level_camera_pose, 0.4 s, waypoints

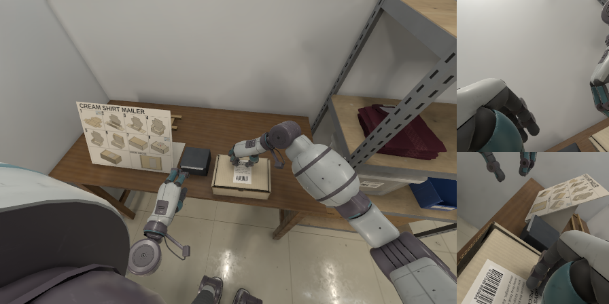R 63 658 426, -2 99 11, -98 -5 21, 26, tips 23 38 152, 30 84 155, 6 84 155. L -162 594 296, 13 64 76, -4 77 -64, 38, tips 22 -29 154, 30 -87 155, 6 -87 155. Base. Camera 755, 0 80 59, 100 0 0
R516664357498599511402495521026t500500500i500500500m500500500 L459648324513564576496577436038t500500500i500500500m500500500 B500500500

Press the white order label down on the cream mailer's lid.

R517666362497599511402495521038t496488503 L459649324513564576496577436037t500499499i500500499
